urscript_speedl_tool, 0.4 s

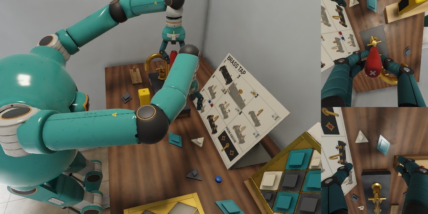R 86 540 610, 0 100 0, -97 0 -22, 104, tips 0 -61 146, 12 60 147, -12 60 147. L 45 409 773, 0 100 0, -99 0 10, 17, tips 0 18 145, 12 -19 146, -12 -15 146. Base. Camera 692, -1 65 76, 100 2 0

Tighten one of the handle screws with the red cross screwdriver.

speedl(in_tool([0.000, 0.000, 0.000, 0.00, 0.00, 0.00]), a=5) # right
rq_move(45) # right
set_thumb([0.000, 0.000, 0.000]) # right
set_index([0.000, 0.000, 0.000]) # right
set_middle([0.000, 0.000, 0.000]) # right
speedl(in_tool([0.000, 0.000, 0.002, 0.00, 0.00, -1.92]), a=5) # left
rq_move(250) # left
set_thumb([0.000, 0.000, 0.000]) # left
set_index([0.000, 0.000, 0.000]) # left
set_middle([0.000, 0.000, 0.000]) # left
set_base([0.000, 0.000, 0.000])
